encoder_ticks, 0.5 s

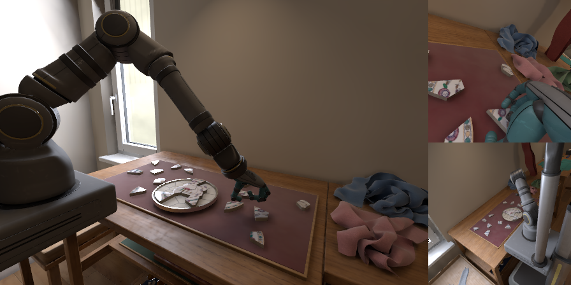R joints 26 41 -33 110 101 23 -77, 377 -372 821, 16 14 -98, 51 -86 -4, 26, tips 13 13 91, 13 66 92, 5 36 63. Torso joints 527. Base. Camera -101 -534 1096, 85 49 -22, 50 -87 1
2349,2510,1677,3296,3203,2305,1176,26,13,13,91,13,66,92,5,36,63,527,0,0,2048

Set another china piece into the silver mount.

2336,2566,1665,3255,3371,2207,1219,26,13,12,90,13,66,92,5,36,63,527,0,0,2048
